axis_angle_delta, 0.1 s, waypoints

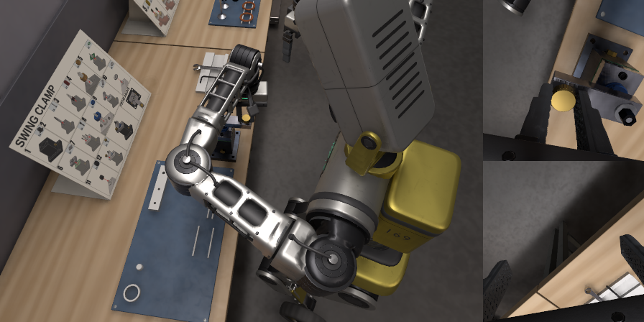R 309 -360 234, 0 0 -100, 25 97 0, 110. L 363 -117 157, 0 0 -100, 91 42 0, 23. Base. Camera 108 393 898, 24 -44 -87, -90 -44 -2

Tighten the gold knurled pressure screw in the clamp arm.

right position: 0.0 0.0 0.0; rotation: 0.74 0.49 0.46 0.2
left position: 0.0 -0.1 0.0; rotation: -0.21 0.20 0.96 0.1; gripper: 3.6
base: 0.0 0.0 0.0
